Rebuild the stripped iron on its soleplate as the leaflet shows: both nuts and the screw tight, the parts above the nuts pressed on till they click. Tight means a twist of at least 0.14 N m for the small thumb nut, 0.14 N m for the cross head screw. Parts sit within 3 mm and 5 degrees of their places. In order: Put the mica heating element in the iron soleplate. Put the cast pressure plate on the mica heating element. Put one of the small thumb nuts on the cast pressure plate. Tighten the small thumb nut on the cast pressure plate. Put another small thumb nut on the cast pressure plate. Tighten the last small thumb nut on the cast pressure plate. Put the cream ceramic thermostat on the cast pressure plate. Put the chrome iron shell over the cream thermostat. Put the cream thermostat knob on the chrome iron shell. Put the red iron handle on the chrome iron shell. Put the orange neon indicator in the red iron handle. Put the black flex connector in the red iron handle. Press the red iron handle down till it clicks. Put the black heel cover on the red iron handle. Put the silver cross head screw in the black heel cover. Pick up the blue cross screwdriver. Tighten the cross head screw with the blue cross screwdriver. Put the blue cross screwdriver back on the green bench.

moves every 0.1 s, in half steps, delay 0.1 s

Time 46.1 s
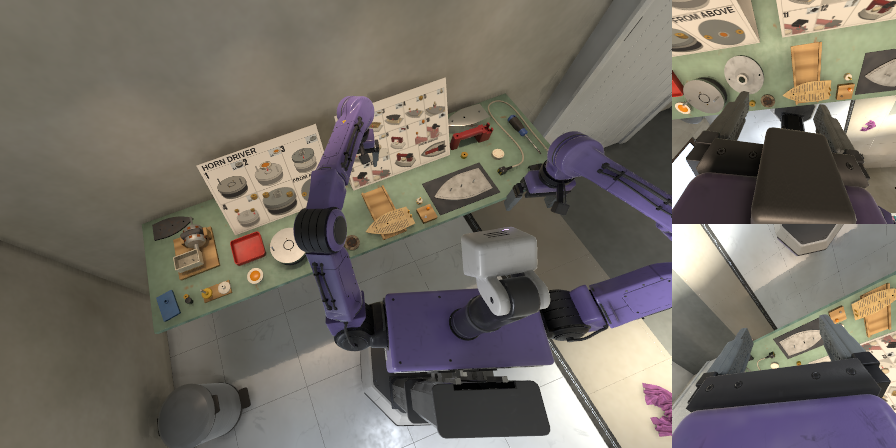C565 R605703352498600501400498495094e668666298 L494709397501600500600499506094e475650315

hold
R500496500 L500496500
R500488500e500488500 L500488500e500488500
R500476500e500476500 L500476500e500474500
R500462500e502460500 L500460500e500458500
R500450498e500450500 L498450500e500450500
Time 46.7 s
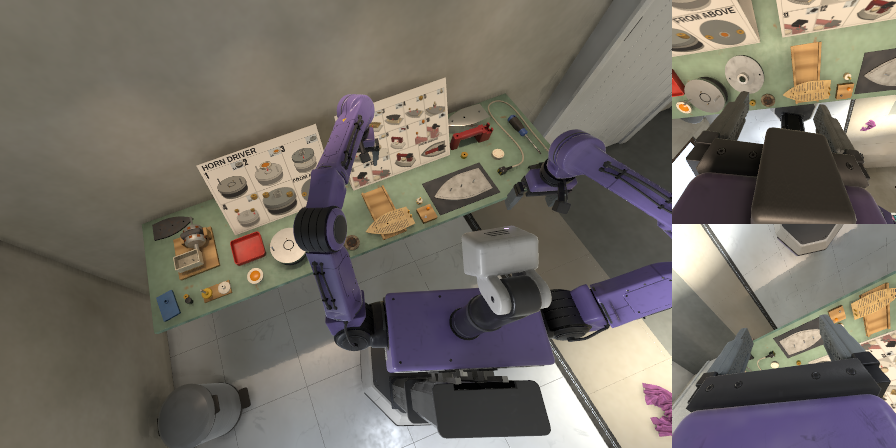C565 R605701352498600501400498495094e667664298 L495707397501600500600499506094e475649315

R500438498e496442497 L500438500e500446498
R500434500e496442497 L500436500e502446498
R500440500e496444499 L500440500e500448498
R500446500e498448500 L500446500e500448500
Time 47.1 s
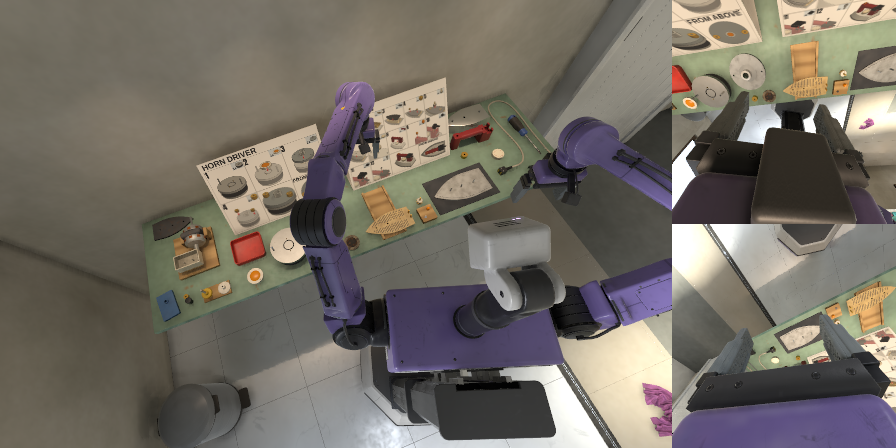C565 R605692352498600501400498495094e667654297 L494698397501600500600499506094e476640315

R500448500e500448500 L500448500e500448500
R500448500e500448500 L500448500e500448500
R500448500e500448500 L500448498e500448500
R500452500e500450500 L500450498e500450500
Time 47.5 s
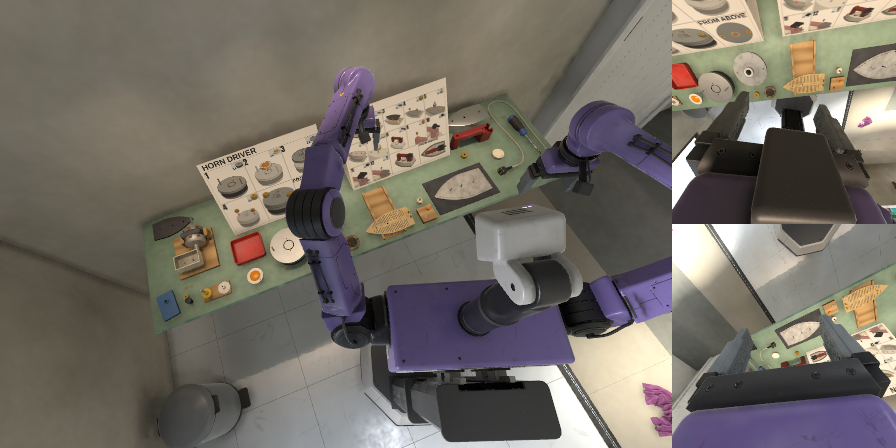C565 R605682352498600501400498495094e667645297 L494688397501600500600499506094e476630315

R498452500e500450500 L500450498e500450500
R500450500e500450500 L500452500e500450500
R500450500e500450500 L500452500e500450500
R500450500e500450500 L500452500e500450500
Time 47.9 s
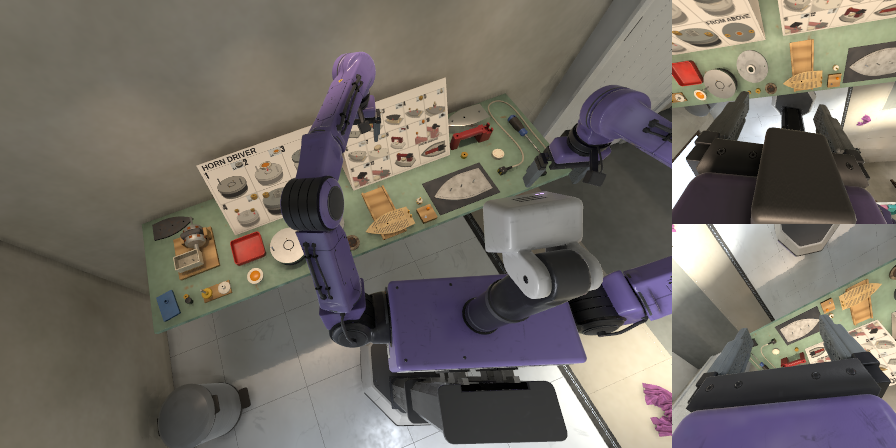C565 R604672352498600501400498495094e667636297 L494678397501600500600499506094e476621315

R500452500e500452500 L500450500e500450500
R500452498e500452500 L500450500e500450500
R500452498e502452500 L500450500e500450500
R500454500e502452502 L500456500e498450500
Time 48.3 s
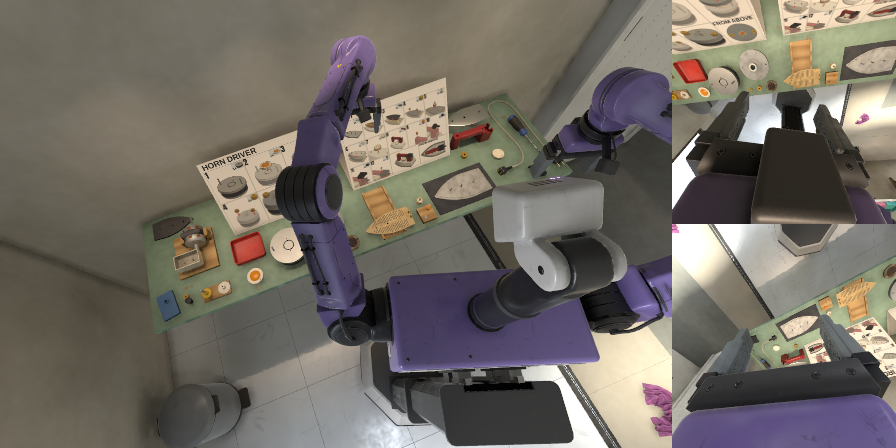C565 R605663352498600501400498495094e667627297 L494669397501600500600499506094e476612315

R500464500e504458503 L500466500e498454502
R500478500e504472503 L500480500e498468502
hold
hold
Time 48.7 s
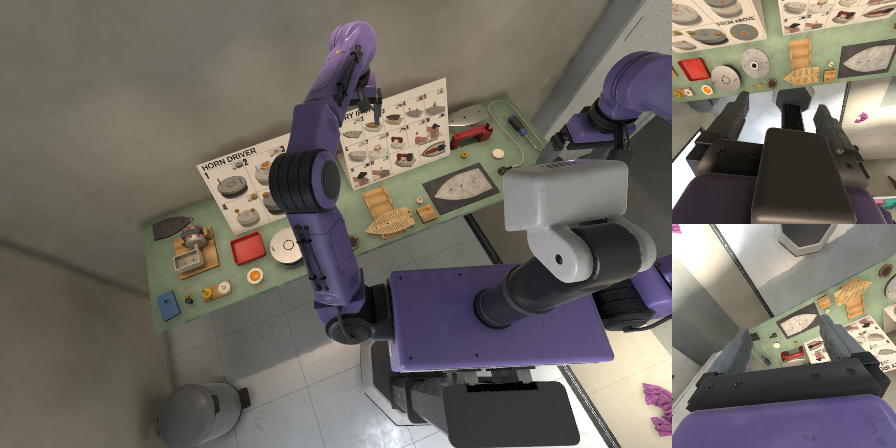C565 R605657352498600501400498495094e668620298 L495663397501600500600499506094e475604315

hold
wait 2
R498500500
R492502499497500504500
R482508499493498507500
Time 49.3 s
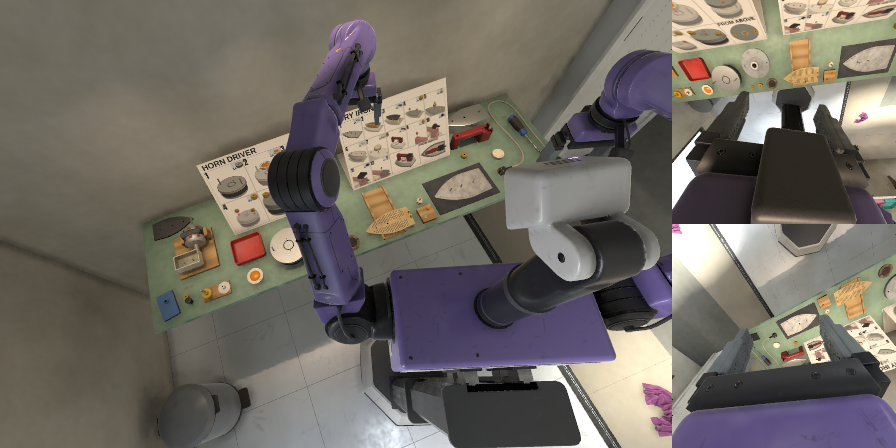C565 R605656352498600501400498495094e668619298 L495663397501600500600499506094e475604315

R468514497488496514500
R454522497481494519500
R438526495475494529500
R424530496472496534500e484498536
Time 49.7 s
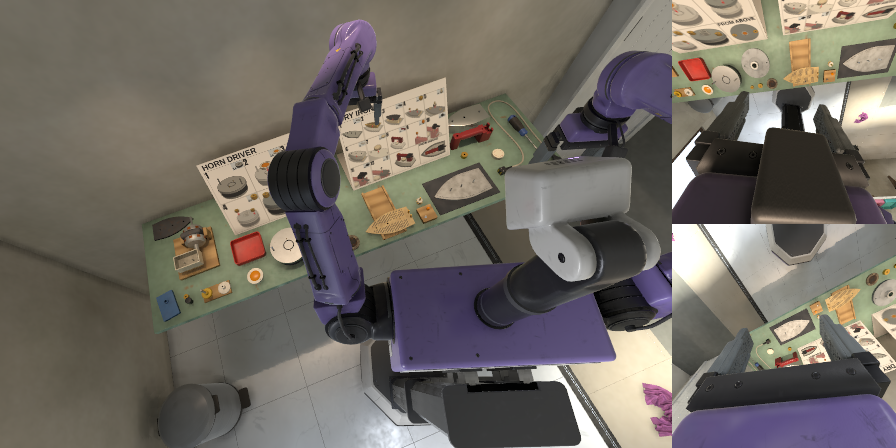C565 R600659351491599494401491493094e667619301 L495663397501600500600499506094e475604315

R407530498467498542500e481500542
R394530502464500547500e478504551
R383528508463504555500e478512561
R376528517463508559500e477520567
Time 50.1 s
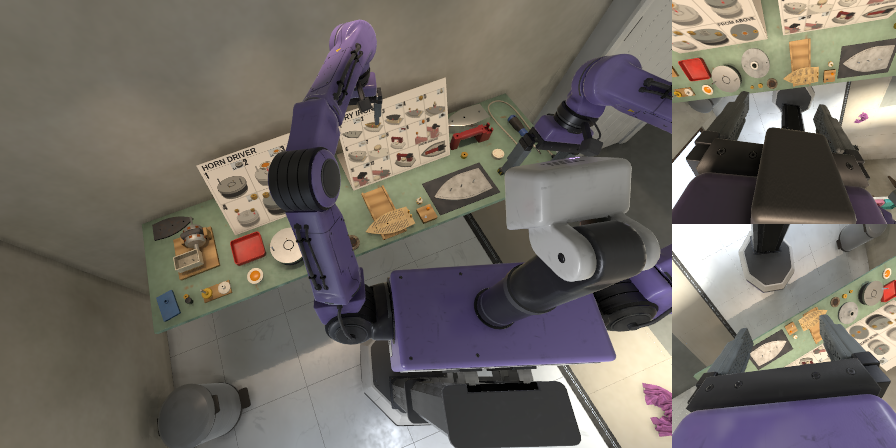C565 R584663351470592475405468495094e663619308 L495663397501600500600499506094e475604315

R370526531462516563500e475528573
R365530546462524565500e472538579
R365536564464536563500e467546582
R368550585467546560500e467558582
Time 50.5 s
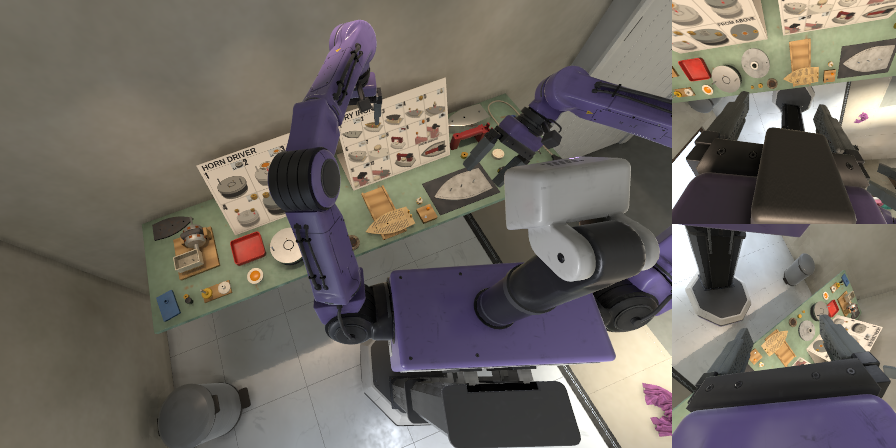C565 R562668355438567459423437513094e658623321 L495663397501600500600499506094e475604315

R377570602468556552500e465570582
R389598616469564542500e461584581
R406632623469572528500e460596575
R425672618468578513500e457606568
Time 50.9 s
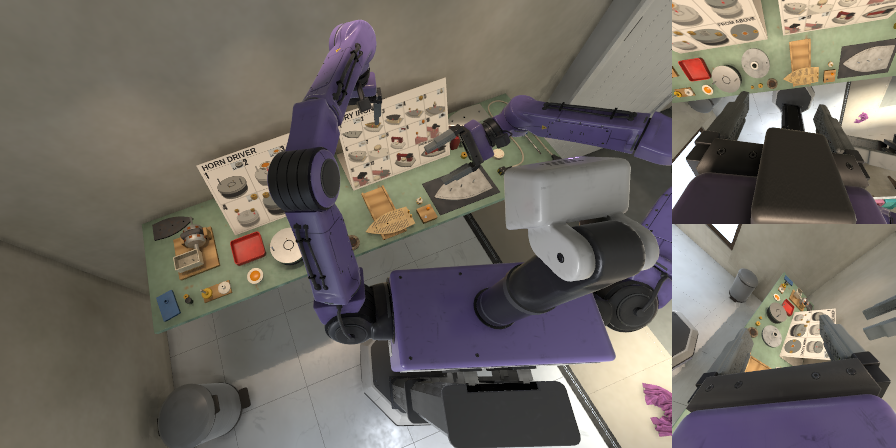C565 R540678372411535471455424547094e650634336 L494663397501600500600499506094e475604315

R446712603466580497500e461618557
R466752574465576478500e456628548
R483772542465570462500e454630535
R492738527475558454500e447608526
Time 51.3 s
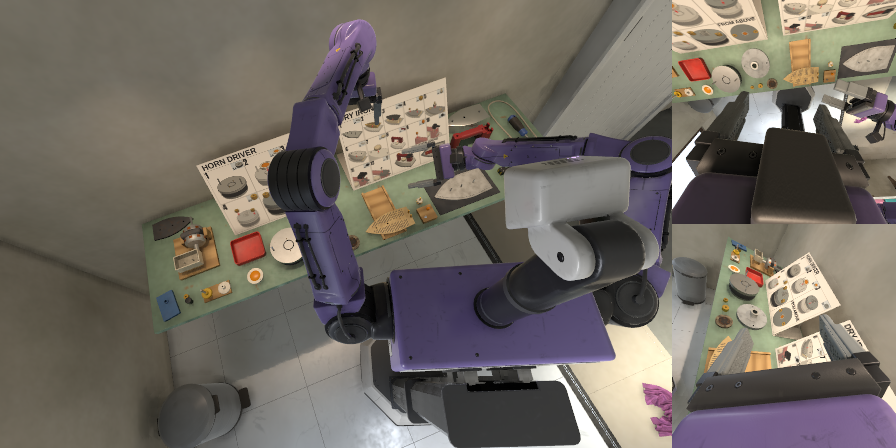C565 R529707390404529503482433572094e642654348 L494663397501600500600499506094e475604315

R492670525489540452500
R488606524499522451500e447540514 Le500498500
R484574512499508451500e445526514 L498500498
R481562493494500448500e444516512
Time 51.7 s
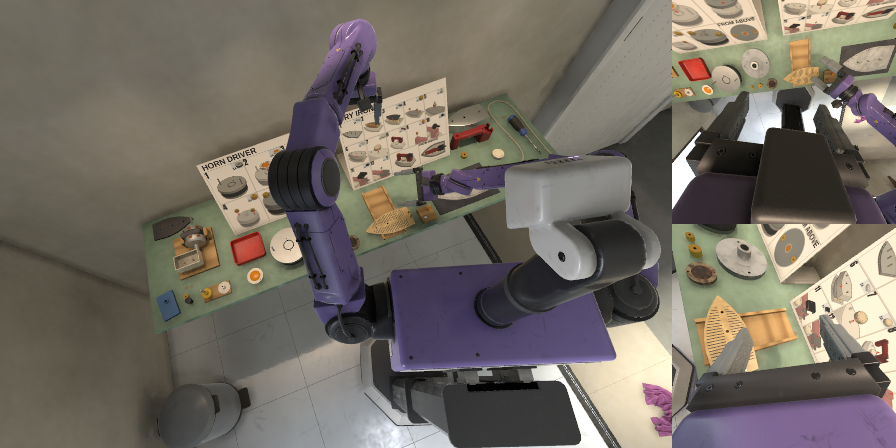C565 R526747397422556528491447584094e632668352 L495663397501600500600499506094e475604315

R484548485488496446500e440508511
R489532482484498445500e436498510
R495514481484500447500e436486508
R499502478484502449500e436482506
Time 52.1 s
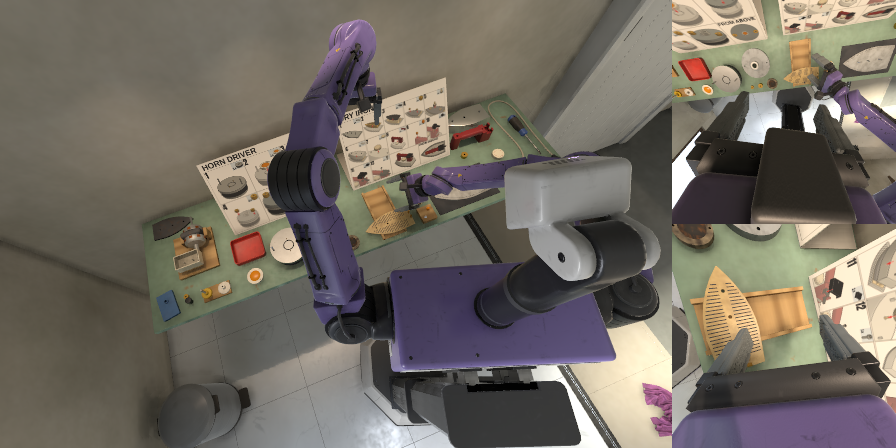C565 R523757395444579523475457587094e621671354 L494663397501600500600499506094e475604315

R504494476485502453500e443482503
R505492470484502457500e445488502
R505486468486502461500e449490500
R505482466485504463500e456490497
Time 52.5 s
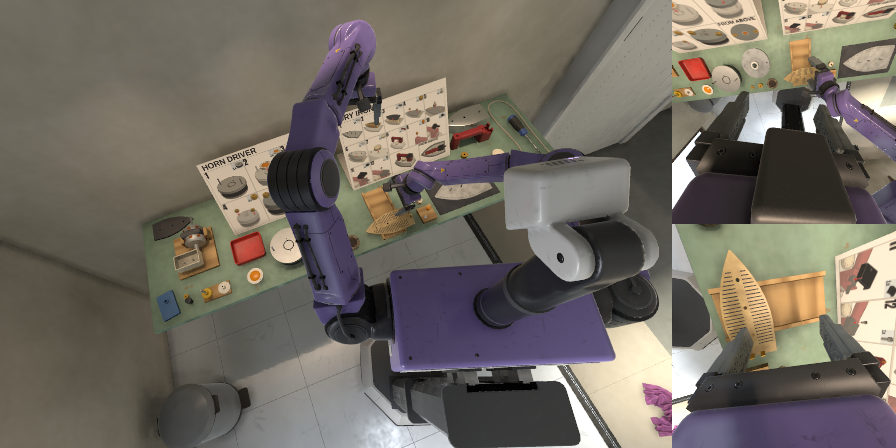C565 R523758391469594515465474590094e611668355 L494663397501600500600499506094e475604315

R505482466487504468500e458494498
R503480468488504472500e462492496
R503482470489502478500e468492497
R502482474491502482500e472492498
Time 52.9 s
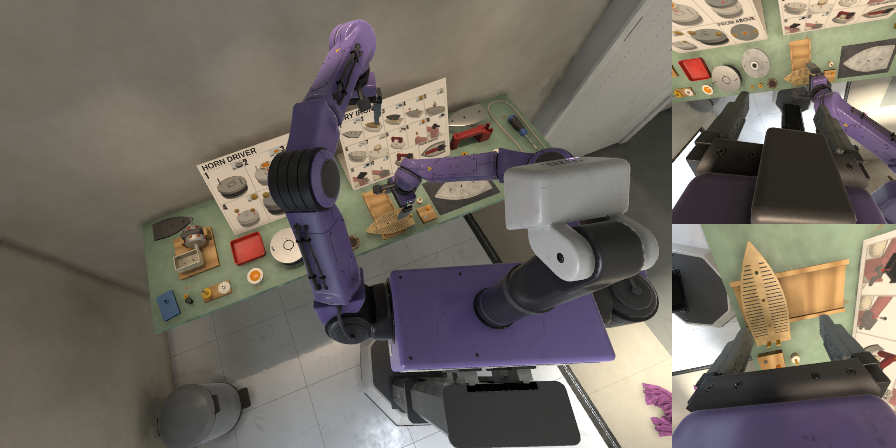C565 R524755385489599508463489592094e604667354 L494663397501600500600499506094e475604315

R503488478492502487500e478498499 L500500500
R502490484494502489500
hold
hold
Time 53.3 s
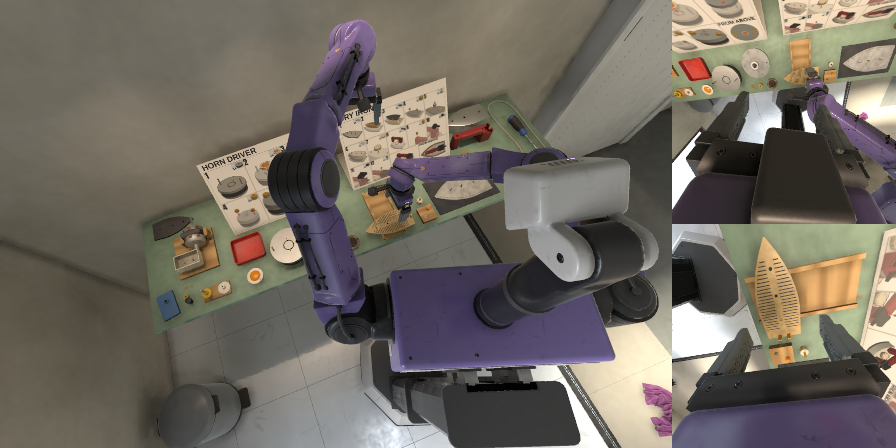C565 R524753382498600503464496593094e600666354 L494663397501600500600499506094e475604315

hold
hold
R500524498
R501552494
R502582490
